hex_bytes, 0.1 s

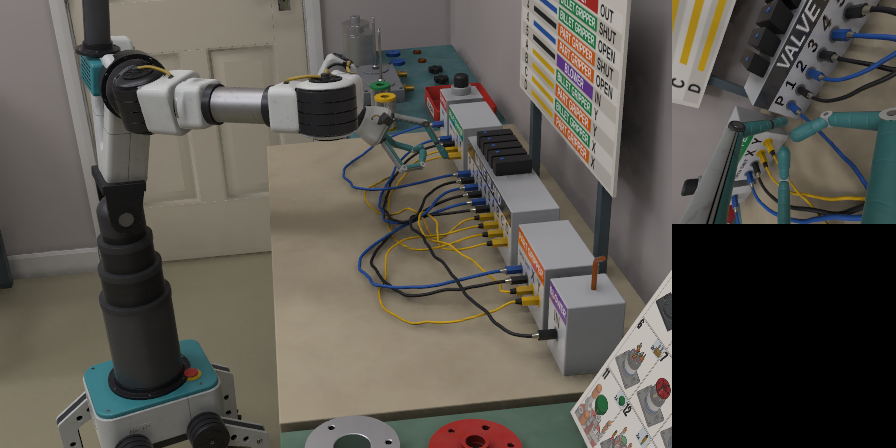R 181 786 1873, 86 50 7, -50 87 -4, 8, tips 0 0 200, 13 7 146, -14 8 146. Base. Camera 877, -3 45 89, 100 6 0

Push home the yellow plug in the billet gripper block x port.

71980F802800800800F37800800800800800800800800800800800800
